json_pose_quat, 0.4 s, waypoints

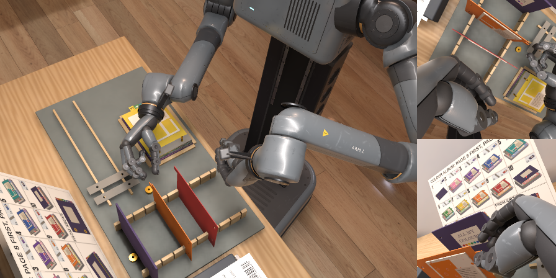R 524 -53 126, 41 85 -34, 91 -42 5, 14, tips 17 32 124, 25 62 125, 6 62 124, -13 40 66. L 432 85 257, -50 -79 -36, -34 -20 92, 5, tips 17 -36 124, 24 -58 124, 6 -58 124, -14 -58 121. Camera 903 357 1091, -47 -31 -83, -63 77 6
{"right": {"position": [0.524, -0.053, 0.126], "rotation": [0.292, -0.682, -0.455, -0.493], "gripper": 0.014, "thumb": [0.017, 0.032, 0.124], "index": [0.025, 0.062, 0.125], "middle": [0.006, 0.062, 0.124], "ring": [-0.013, 0.040, 0.066]}, "left": {"position": [0.432, 0.085, 0.257], "rotation": [0.556, 0.768, -0.298, -0.107], "gripper": 0.005, "thumb": [0.017, -0.036, 0.124], "index": [0.024, -0.058, 0.124], "middle": [0.006, -0.058, 0.124], "ring": [-0.014, -0.058, 0.121]}}

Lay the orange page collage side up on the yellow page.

{"right": {"position": [0.532, -0.048, 0.124], "thumb": [0.016, 0.032, 0.123], "ring": [-0.013, 0.040, 0.067]}, "left": {"thumb": [0.017, -0.036, 0.123], "index": [0.024, -0.057, 0.124], "middle": [0.006, -0.058, 0.125]}}
